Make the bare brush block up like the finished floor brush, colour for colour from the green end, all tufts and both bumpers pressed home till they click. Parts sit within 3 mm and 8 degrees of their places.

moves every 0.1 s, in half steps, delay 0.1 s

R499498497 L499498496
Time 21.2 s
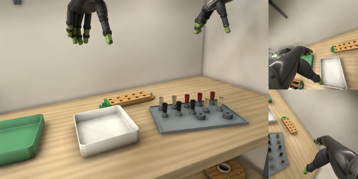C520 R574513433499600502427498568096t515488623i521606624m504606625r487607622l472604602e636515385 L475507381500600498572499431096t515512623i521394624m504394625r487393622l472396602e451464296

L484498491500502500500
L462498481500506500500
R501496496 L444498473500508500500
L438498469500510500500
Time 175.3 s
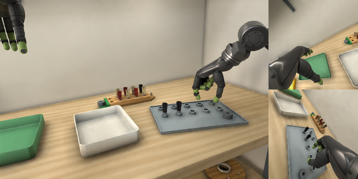C520 R558563392499600503417497556026t515519624i515575626m506543574r490540566l479540559e647533351 L433507364499600499556499417096t515512623i521394624m504394625r487393622l472396602e436470267

Re443564448
Re440558451
Re436554452
Re431550454
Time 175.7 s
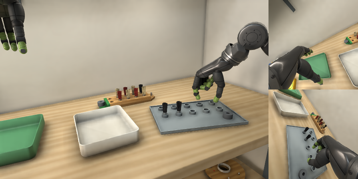C520 R558563392499600503417497556026t515519624i515575626m506543574r490540566l479540559e636545341 L433507364500600499556499417096t515512623i521394624m504394625r487393622l472396602e436470267

Re443536467
hold
hold
hold
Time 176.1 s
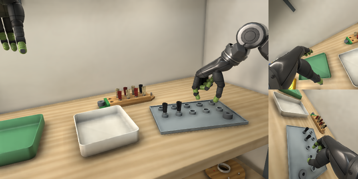C520 R558563392499600503417497556026t515519624i515575626m506543574r490540566l479540559e629549336 L433507364500600499556499417096t515512623i521394624m504394625r487393622l472396602e436470267

R503500499
R508500496
R514502496
R521504494
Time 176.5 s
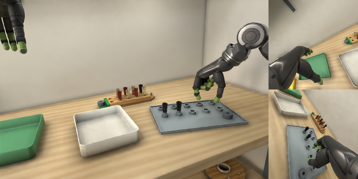C520 R559564392499600503417497556026t515519624i515575626m506543574r490540566l479540559e630549335 L433507364500600499556499417096t515512623i521394624m504394625r487393622l472396602e436470267

R526508492
R533510488
R538512485498500499500
R540512481
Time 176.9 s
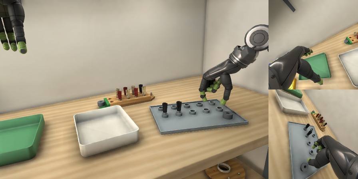C520 R565566390499600503417498556026t515519624i515575626m506543574r490540566l479540559e634546329 L433507364500600499556499417096t515512623i521394624m504394625r487393622l472396602e436470267

R541514484
R538518485e520484452
R528524490
R517530493
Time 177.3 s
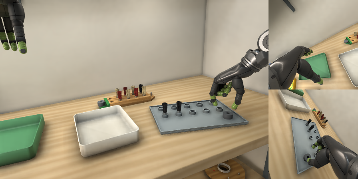C520 R573570387499600502417498556026t515519624i515575626m506543574r490540566l479540559e639543321 L433507364500600499556499417096t515512623i521394624m504394625r487393622l472396602e436470267

R508532496
R503530499
R500522500
R498512499
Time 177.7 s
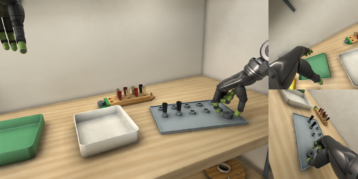C520 R574575387499600502417498556026t515519624i515575626m506543574r490540566l479540559e639543317 L433507364500600499556499417096t515512623i521394624m504394625r487393622l472396602e436470267

hold
R498500499
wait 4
R498498499
hold
hold
R498500499
hold
hold
